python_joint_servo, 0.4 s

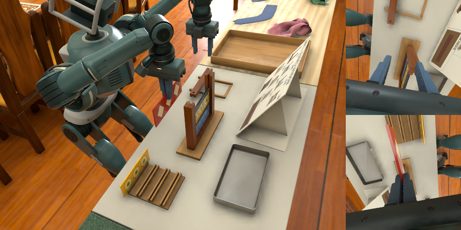R joints 135 37 -105 84 -56 107 -42, 443 -201 340, 1 0 -100, -100 0 -1, 3. L joints 130 32 -101 93 -56 99 -30, 423 132 294, 0 0 -100, 100 0 0, 48. Torso joints 255. Base. Camera 802 -799 887, -37 64 -67, 90 43 -9
right.servo_j([2.355, 0.642, -1.824, 1.466, -0.983, 1.862, -0.741])
right.gripper.move(0.003)
left.servo_j([2.274, 0.565, -1.770, 1.620, -0.972, 1.731, -0.524])
left.gripper.move(0.048)
torso.move(0.255)
base.move(0.000, 0.000, 0.000)

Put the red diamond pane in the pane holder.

right.servo_j([2.350, 0.883, -1.871, 1.593, -1.087, 1.873, -0.862])
right.gripper.move(0.000)
left.servo_j([2.232, 0.252, -1.759, 1.324, -0.950, 1.714, -0.511])
